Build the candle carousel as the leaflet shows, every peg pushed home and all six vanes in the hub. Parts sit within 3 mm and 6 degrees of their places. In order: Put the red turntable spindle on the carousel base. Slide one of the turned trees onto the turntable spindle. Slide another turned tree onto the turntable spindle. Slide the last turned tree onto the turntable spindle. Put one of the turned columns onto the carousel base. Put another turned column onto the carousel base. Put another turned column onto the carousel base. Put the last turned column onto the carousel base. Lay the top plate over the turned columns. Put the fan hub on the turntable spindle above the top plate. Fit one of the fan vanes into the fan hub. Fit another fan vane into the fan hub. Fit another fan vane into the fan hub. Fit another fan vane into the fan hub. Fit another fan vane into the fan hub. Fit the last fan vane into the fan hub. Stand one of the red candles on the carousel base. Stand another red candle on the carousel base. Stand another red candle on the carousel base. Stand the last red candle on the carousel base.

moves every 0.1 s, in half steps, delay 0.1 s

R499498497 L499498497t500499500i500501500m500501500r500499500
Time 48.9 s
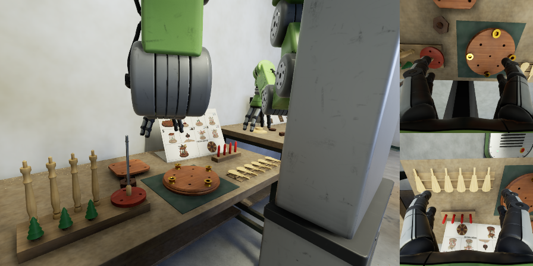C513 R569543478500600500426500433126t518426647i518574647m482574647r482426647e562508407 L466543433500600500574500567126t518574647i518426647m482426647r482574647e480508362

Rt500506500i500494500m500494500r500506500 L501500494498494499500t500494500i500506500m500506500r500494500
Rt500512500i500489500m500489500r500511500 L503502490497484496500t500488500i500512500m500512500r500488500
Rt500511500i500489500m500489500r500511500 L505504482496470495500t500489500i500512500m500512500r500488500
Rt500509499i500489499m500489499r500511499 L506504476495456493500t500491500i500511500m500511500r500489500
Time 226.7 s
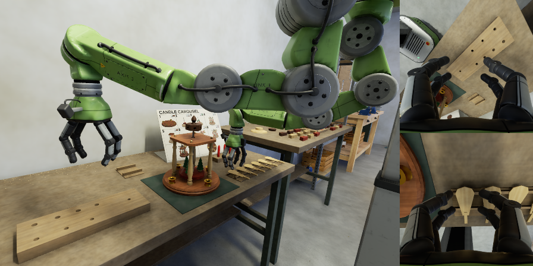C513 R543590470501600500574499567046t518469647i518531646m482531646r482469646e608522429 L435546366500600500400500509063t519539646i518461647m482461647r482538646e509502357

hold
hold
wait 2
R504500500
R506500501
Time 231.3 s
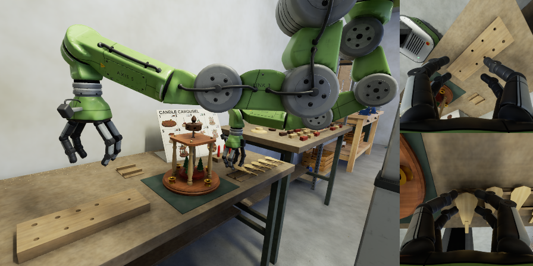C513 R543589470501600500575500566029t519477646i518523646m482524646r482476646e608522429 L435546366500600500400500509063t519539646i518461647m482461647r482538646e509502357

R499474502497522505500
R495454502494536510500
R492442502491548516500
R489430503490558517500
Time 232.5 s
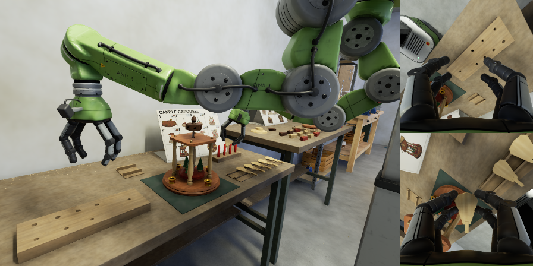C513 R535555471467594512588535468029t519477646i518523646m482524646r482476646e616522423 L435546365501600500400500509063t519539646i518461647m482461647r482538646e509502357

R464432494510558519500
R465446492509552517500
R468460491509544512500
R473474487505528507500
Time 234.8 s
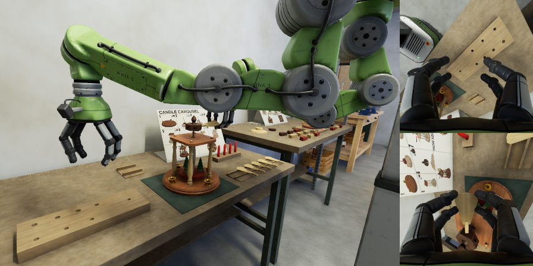C513 R519539465468588536559548435029t519477646i518523646m482524646r482476646e605519424 L435546366500600500400500509063t519539646i518461647m482461647r482538646e509502357

R495498493
R495498493
R495498493
R496498495
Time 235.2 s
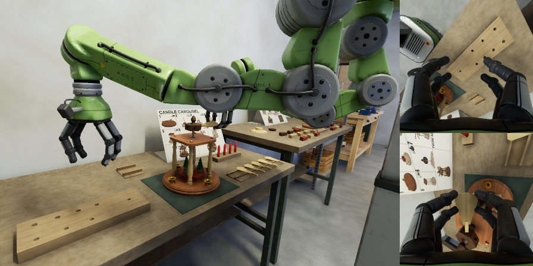C513 R517539464468588536559548435029t519477646i518523646m482524646r482476646e604519424 L435546366500600500400500509063t519539646i518461647m482461647r482538646e509502357

R496500495
R495498493
R495498493
R497498494
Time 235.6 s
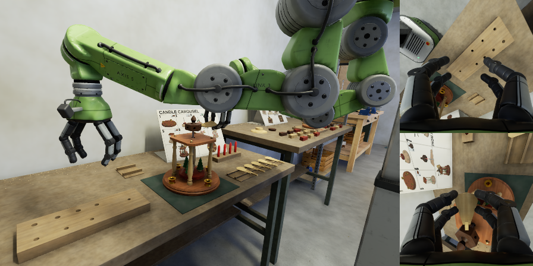C513 R515539463468588536559548435029t519477646i518523646m482524646r482476646e602519424 L435546366500600500400500509063t519539646i518461647m482461647r482538646e509502357

hold
hold
Rt500504499i500493499m500491497r500510497
Rt500503500i500495500m500492498r500508498
Ri500495499
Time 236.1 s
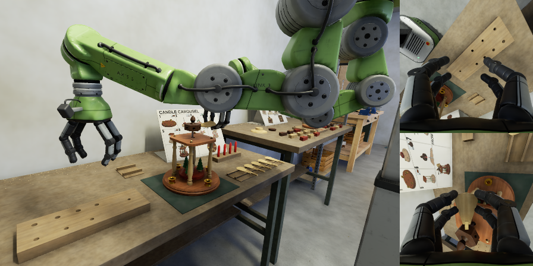C513 R515539462468588536559548435030t519477646i518523646m482524646r482476646e602519424 L435546366500600500400500509063t519539646i518461647m482461647r482538646e509502357

hold
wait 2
Rt500502499i500497499m500496499r500504499
R504498500t500500499i500500501m500499500r500501500
Rt500499500i500501500m500501500r500499500
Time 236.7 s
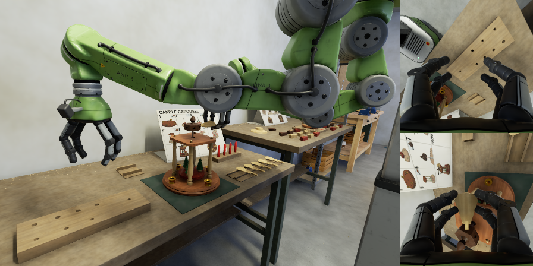C513 R515539462468588536559548435030t519477647i518523646m482524646r482475646e602519424 L435546366500600500400500509063t519539646i518461647m482461647r482538646e509502357

Rt500498500i500502500m500502500r500498500
Rt500498501i500502500m500502500r500498500
Rt500497500i500503500m500503500r500497500
Rt500494500i500506500m500505500r500495500
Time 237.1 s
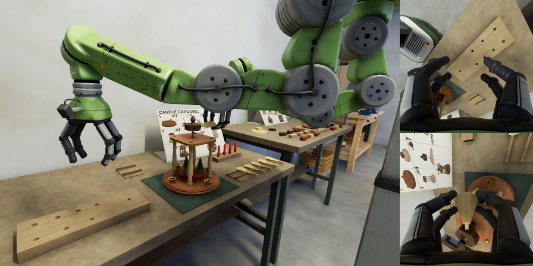C513 R515539462468588536559548435035t519474647i518525647m482527647r482473647e602519424 L435546366501600500400500509063t519539646i518461647m482461647r482538646e509502357

Rr500496500
Rt500496500
hold
R504498500
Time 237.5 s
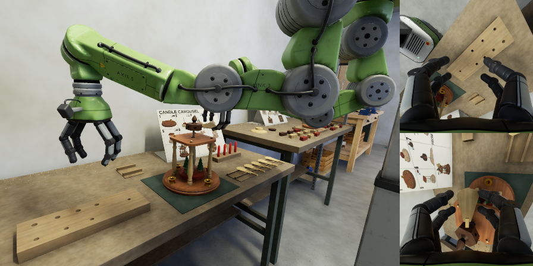C513 R515539462468588536559548435046t519469647i518531647m482531647r482469647e602519424 L435546366501600500400500509063t519539646i518461647m482461647r482538646e509502357

R511486497
R522474494e513486498 Le499502502
R545472502e530488496 Le497504501
R566482517e549496495 Le497504501
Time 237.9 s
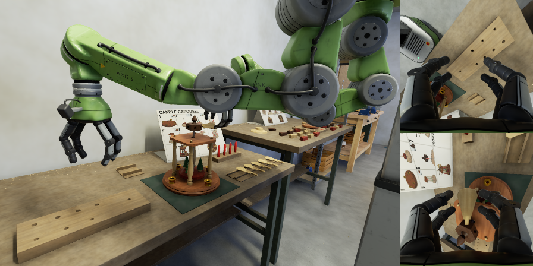C513 R519535462468588536559548435047t519469647i518531647m482531647r482469647e605517423 L434546366501600500400501509063t519539646i518461647m482461647r482538646e509502357

R582504530
R585524536
R565550532
R540566523
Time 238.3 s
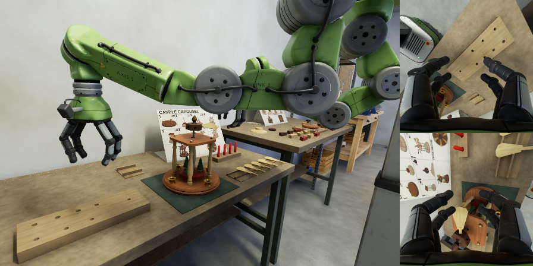C513 R534539468467588536559548435047t519469647i518531647m482531647r482469647e618520421 L435546366500600500400500509063t519539646i518461647m482461647r482538646e509502357

R518568513
R506558506
R502542501
R504528500
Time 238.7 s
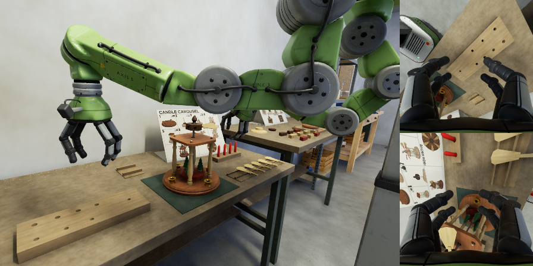C513 R536551470468588536559548435047t519469647i518531647m482531647r482469647e622525419 L435547366501600500400501509063t519539646i518461647m482461647r482538646e509502357

R504514500
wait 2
L503498499
hold
R503508499e497510501 L503508499e500506500
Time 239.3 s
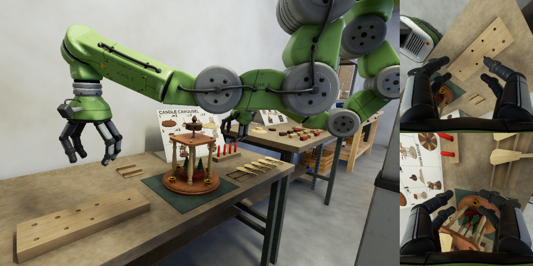C513 R536553470468588536559548435047t519469647i518531647m482531647r482469647e623525419 L435546365500600500400500509063t519539646i518461647m482461647r482538646e509502357

R503526499e500522500 L503524499e500520500
R503538499e503530499 L504538500e500532500
R503534499e500530500 L503534499e500532500
R503528499e500530500 L502528501e499530502
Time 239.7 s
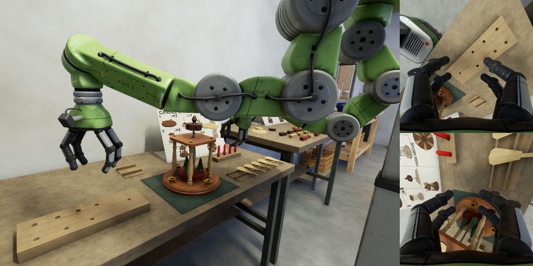C513 R536559470468588536559548435047t519469647i518531647m482531647r482469647e623529419 L435552365501600500400501509063t519539646i518461647m482461647r482538646e509506357

R503528499e500530500 L502526501e499530502
R503530499e500530500 L503528499e499530502
R503528499e497530501 L503526499e500528500
R502526501e497530501 L503526499e499528502
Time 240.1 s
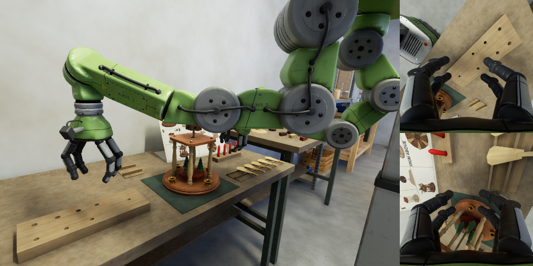C513 R536565470468588536559548435047t519469647i518531647m482531647r482469647e624535419 L435558365501600500400501509063t519539646i518461647m482461647r482538646e509512357

R502518501e497526501 L503518502e497524501
Re497518501 Le497514501
hold
hold
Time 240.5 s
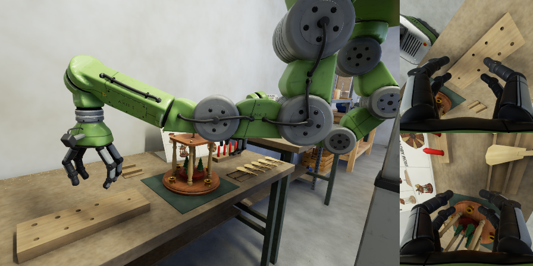C513 R536568470468588536559548435047t519469647i518531647m482531647r482469647e623541419 L435561366500600500400500509063t519539646i518461647m482461647r482538646e509517357

R504500500500498500500 L504498497
R508504502497490498500
R512510507496478495500
R518516513491462491500
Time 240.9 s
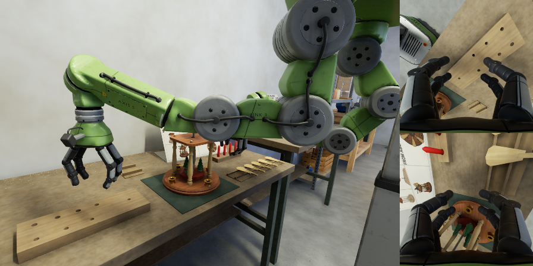C513 R537569470467589532564546439047t519469647i518531647m482531647r482469647e623540419 L435561365500600500400500509063t519539646i518461647m482461647r482538646e509517357

R525522516489448487500 L502498501
R529524518489438482500
R530526519492434482500
R529526521493432480500
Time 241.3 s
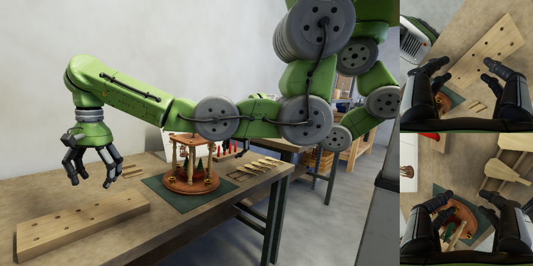C513 R542574473468594512588534467047t519469647i518531647m482531647r482469647e621538421 L435561365500600500400500509063t519539646i518461647m482461647r482538646e509517357

R529526518496432479500
R527526517498434478500
R527526517503434479500
R527526517505432480500
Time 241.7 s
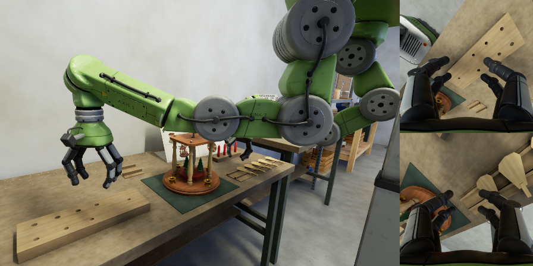C513 R548580476481598498597519512047t519469647i518531647m482531647r482469647e615535426 L435561366500600500400500509063t519539646i518461647m482461647r482538646e509517357

R528526516506432481500
R524524514508438482500
R521520512510444483500
R518520508508454486500
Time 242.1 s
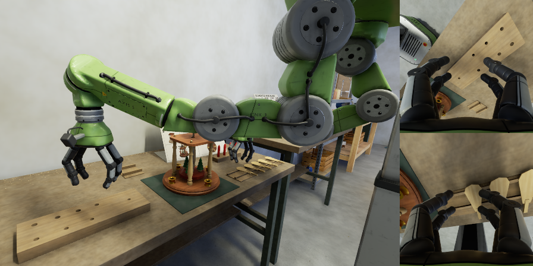C513 R553585479496600497584505553047t519469647i518531647m482531647r482469647e612532429 L435561366500600500400500509063t519539646i518461647m482461647r482538646e509517357

R515520506507466492500
R510522506505482496500
R508522502
R504514500
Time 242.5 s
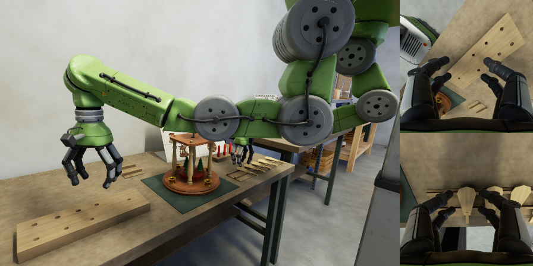C513 R555590480501600500575500566047t519469647i518531647m482531647r482469647e612532429 L435561365500600500400500509063t519539646i518461647m482461647r482538646e509517357

hold
hold
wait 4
R502514501500498500500
R502526501
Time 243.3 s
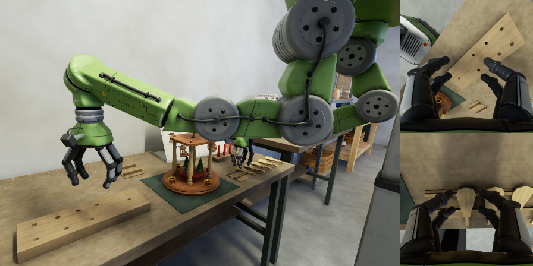C513 R555591480500600500575500566047t519469647i518531647m482531647r482469647e612533429 L435561365500600500400500509063t519539646i518461647m482461647r482538646e509517357

R502530501
R503526499
R503516499
hold
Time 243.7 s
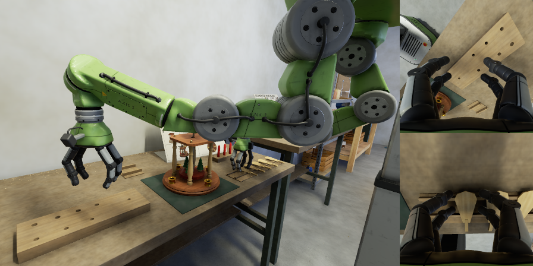C513 R555597481501600500575500567047t519469647i518531647m482531647r482469647e612535429 L435561366500600500400500509063t519539646i518461647m482461647r482538646e509517357

hold
hold
Ri500501500
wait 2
Rt500506500i500494500m500494500r500505500
R501498498500502500500t500511500i500489500m500489500r500511500
Rt500509500i500491500m500492500r500508500
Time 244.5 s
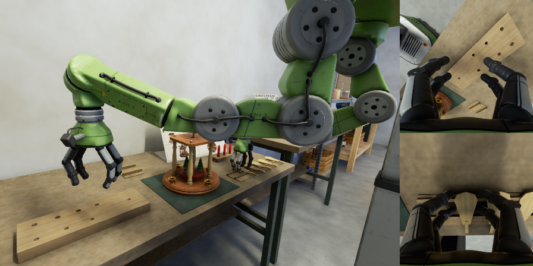C513 R555597480501600500575500566037t519474647i518527647m482527647r482473647e612535429 L435561365500600500400500509063t519539646i518461647m482461647r482538646e509517357

Rt500504499i500494499m500494499r500507499
Rt500505498i500491497m500490497r500510497
Rt500506497i500490496m500489496r500511496
Ri500491497
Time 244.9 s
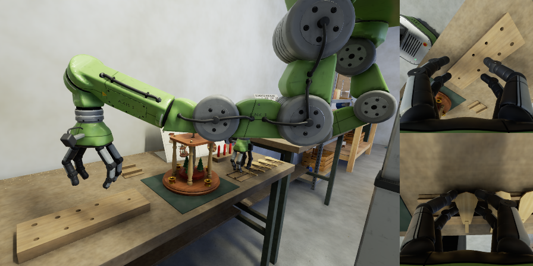C513 R555597480501600500575500566030t519477646i518523646m482524646r482476646e612535429 L435561365500600500400500509063t519539646i518461647m482461647r482538646e509517357

Ri500492498r500510497
Ri500493498
R502498501
R502490501
R502478501
R503470499
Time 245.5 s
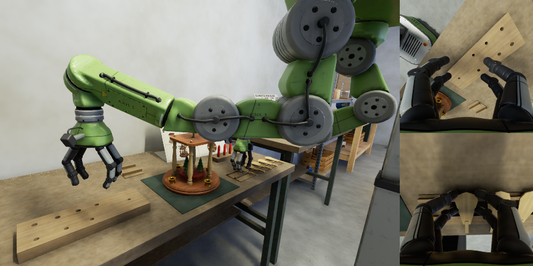C513 R555596481501600500575500566030t519477646i518523646m482524646r482476646e612534429 L435561365500600500400500509063t519539646i518461647m482461647r482538646e509517357

R503470499
R503476499
R503482499
R503490499
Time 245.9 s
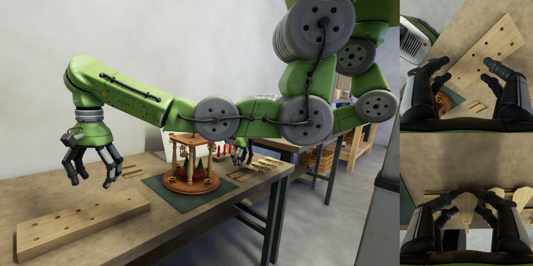C513 R555590480500600500575500566030t519477646i518523646m482524646r482476646e612533429 L435561365500600500400500509063t519539646i518461647m482461647r482538646e509517357

hold
R502498501
hold
hold
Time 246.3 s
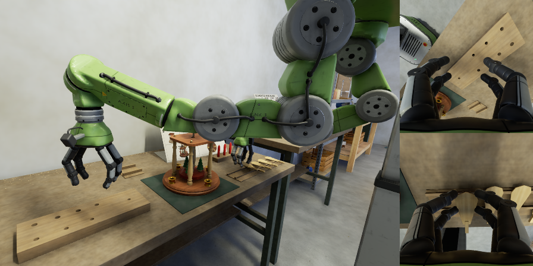C513 R555589481501600500575500566030t519477646i518523646m482524646r482476646e612532429 L435561365500600500400500509063t519539646i518461647m482461647r482538646e509517357

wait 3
R490488501498502503500
R473474503494506506500
R452456508492512509500
R437444510489516512500
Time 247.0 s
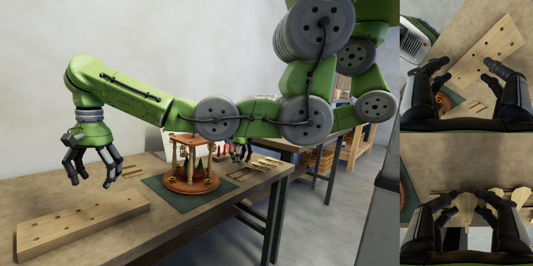C513 R553587481499600498576502565030t519477646i518523646m482524646r482476646e610531431 L435561365500600500400500509063t519539646i518461647m482461647r482538646e509517357

R424434512487518515500
R420428512487520518500
R420426512489522519500
R420428512489522519500
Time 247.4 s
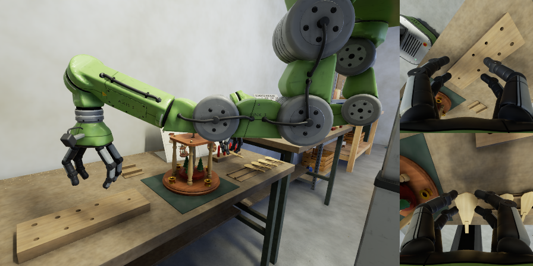C513 R535572484486599490584517552030t519477646i518523646m482524646r482476646e599526440 L435561366500600500400500509063t519539646i518461647m482461647r482538646e509517357

R420428512488522521500
R418430511488522521500
R418432507490522522500
R416432503492520523500
